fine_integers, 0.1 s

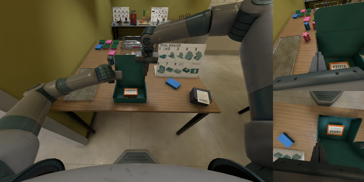R 648 -63 973, 16 -2 -99, 8 100 0, 2. L 645 156 944, 70 5 -71, 6 -100 0, 2. Base. Head 0 50. Camera 133 1 1398, 64 0 -77, 0 -100 0
64762,-6280,97342,1201,29761,-170,203,64451,15555,94375,-28795,-905,-11872,233,0,0,0,-14,8732

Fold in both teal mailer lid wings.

64237,-6514,97039,1308,29414,-296,0,64131,15594,94033,-28535,-1165,-12334,3,-2,0,0,-12,8732
